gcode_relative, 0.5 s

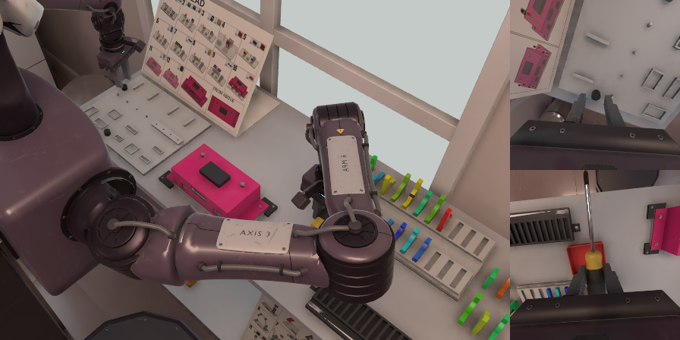R 455 -298 151, 0 0 -100, -1 100 0, 30. L 497 491 45, 0 0 -100, -95 -31 0, 32. Base. Camera -76 -599 1038, 46 44 -77, 69 -73 0

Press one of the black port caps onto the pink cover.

T1 G91 G1 X0.0 Y0.0 Z0.0 A0.0 B0.0 C0.0 S0.0
T2 G91 G1 X-2.5 Y0.4 Z-18.2
